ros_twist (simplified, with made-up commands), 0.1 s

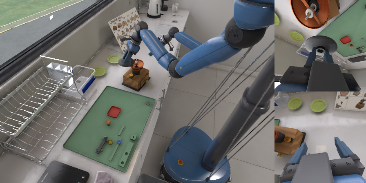R 621 -206 1002, 61 23 -75, 36 -93 0, 94. L 641 112 1097, 32 32 -89, -71 70 -1, 29. Base. Camera 91 845 1737, 37 -59 -71, -84 -54 1

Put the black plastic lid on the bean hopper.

right_twist: {linear: {x: 0.000, y: 0.000, z: 0.000}, angular: {x: 0.00, y: 0.00, z: 0.00}}
right_gripper: {position: 0.094}
left_twist: {linear: {x: -0.045, y: -0.156, z: 0.005}, angular: {x: 0.00, y: 0.00, z: 0.00}}
left_gripper: {position: 0.001}
cmd_vel: {linear: {x: 0.000, y: 0.000}, angular: {z: 0.00}}
